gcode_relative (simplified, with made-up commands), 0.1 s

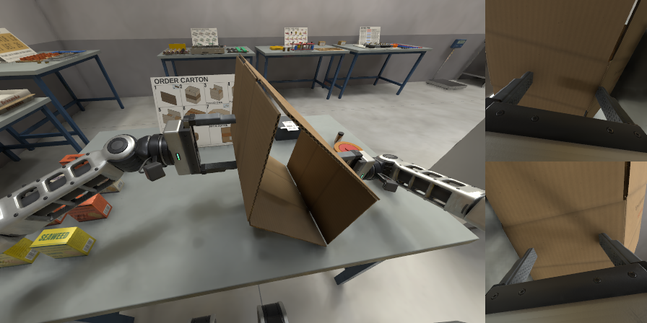R 412 -288 110, -2 100 0, 0 0 100, 110. L 408 -26 244, 1 -100 0, 0 0 -100, 110. Base. Head -8 42. Camera 123 -12 451, 74 -10 -67, -14 -99 0

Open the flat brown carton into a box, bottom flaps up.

T1 G91 G1 X0.0 Y0.0 Z0.0 A0.0 B0.0 C0.0 S109.8
T2 G91 G1 X0.3 Y-0.7 Z1.2
